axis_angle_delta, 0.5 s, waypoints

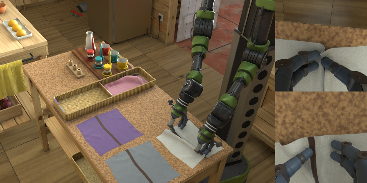R 408 200 24, -2 0 -100, -96 -27 2, 33, tips 0 -25 147, 12 26 149, -12 24 148. L 356 384 15, -2 0 -100, 96 27 -2, 2, tips 0 8 143, 12 -11 145, -12 -11 145. Base. Camera 1037 1248 1183, -28 -74 -61, -94 34 3

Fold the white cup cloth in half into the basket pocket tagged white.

right position: 0.5 0.1 1.6; rotation: -0.93 0.20 -0.31 0.1; gripper: 5.0; thumb: 0.0 -1.2 -0.2; index: 0.0 0.9 -0.2; middle: 0.0 1.1 -0.2
left position: -0.1 0.0 0.1; rotation: -0.47 0.88 -0.10 0.1; gripper: 0.0; thumb: 0.0 -1.5 -0.8; index: 0.0 1.4 -0.5; middle: 0.0 1.3 -0.5
base: 0.0 0.0 0.0
